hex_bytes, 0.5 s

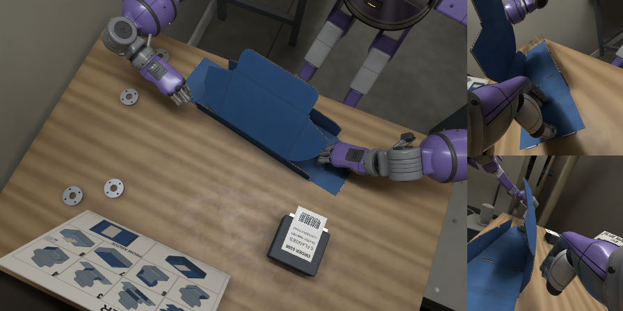R -127 884 434, 37 92 -14, 62 -36 -70, 0, tips 21 44 80, 17 48 124, 6 44 75, -10 40 66. L 280 974 278, 0 100 0, 90 0 -44, 54, tips 15 -13 125, 21 -85 126, 4 -79 125, -12 -83 122. Base. Camera 1792, -1 96 29, 100 1 0

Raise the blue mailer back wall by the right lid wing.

78C799A747D7870782FFF80080080080080080080080080080080080080080080080080080096080C8187F880382C7EB8007EB7FC800800800800800800
